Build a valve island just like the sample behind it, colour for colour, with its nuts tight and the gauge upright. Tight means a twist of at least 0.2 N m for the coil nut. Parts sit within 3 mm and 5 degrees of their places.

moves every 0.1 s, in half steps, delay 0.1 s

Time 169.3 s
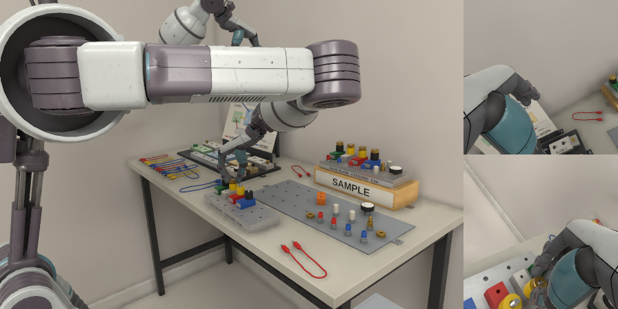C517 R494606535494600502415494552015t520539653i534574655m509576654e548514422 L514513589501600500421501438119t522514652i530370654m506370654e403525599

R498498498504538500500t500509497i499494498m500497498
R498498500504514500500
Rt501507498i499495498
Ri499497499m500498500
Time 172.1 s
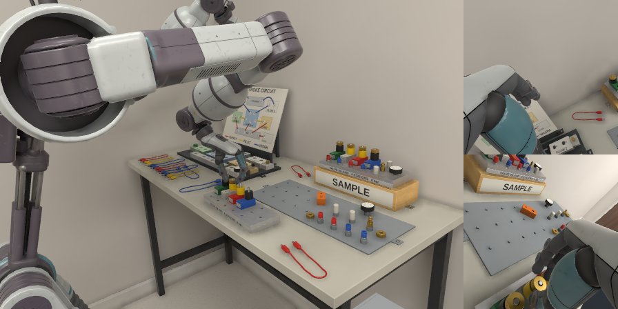C517 R493606535506600497594493466026t521535653i534581654m509582655e527497473 L514513589501600500421501438119t522514652i530370654m506370654e403525599

R500498496502388500500e561506397
R502500496502388500500
R502498498504386502500
R500498496504386502500
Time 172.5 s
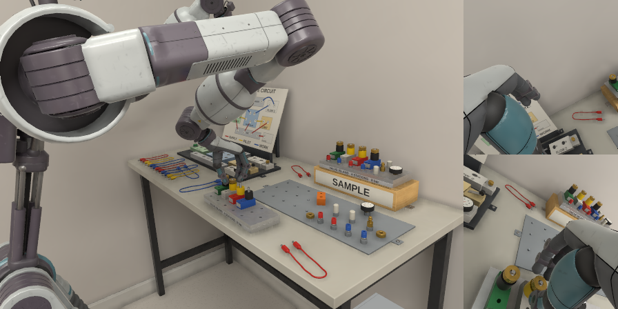C517 R494606535507600502584493554026t521535653i534581654m509582655e538489451 L514513589501600500421501438119t522514652i530370654m506370654e403525599

R498500494502394502500
R500498496502402504500e527478402
R504500496500412504500e527504406
R506500496500424504500e521514424
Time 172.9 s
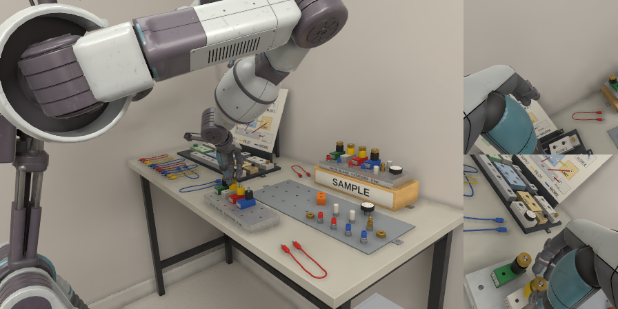C517 R493606535503600506525494597026t521534653i534581654m509582655e544484432 L513513589501600500421501438119t522514652i530370654m506370654e403525599

R504498498502452504500
R502496500504480504500
hold
hold
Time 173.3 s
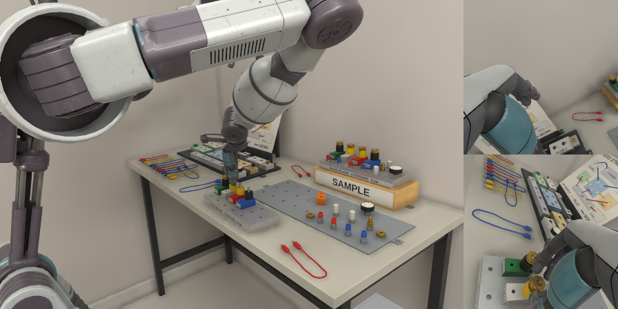C517 R494606535500600507496493600026t521534653i534581654m509582655e545485427 L514513589500600500421501438119t522514652i530370654m506370654e403525599

R500500502t500501500m500498500e504510494
R500502500500504500500t500505500i499496500m500495500e507524489
R500504500500520500500m500495500e514558475
R498500502500540500500t500505500i500496500m500494500e516588467
